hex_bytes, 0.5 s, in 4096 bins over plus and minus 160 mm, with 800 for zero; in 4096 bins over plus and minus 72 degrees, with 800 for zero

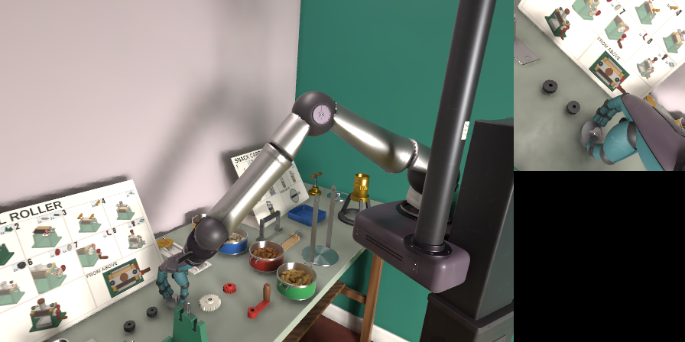R -199 552 682, 0 100 0, -87 0 50, 32, tips 15 23 125, 24 71 125, 6 71 126, -10 40 66, -21 39 59. Base. Camera 582, 1 30 96, 100 -2 0

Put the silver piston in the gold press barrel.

800800800800800800DD57F586080180178D803800789801800800800800800800800800800
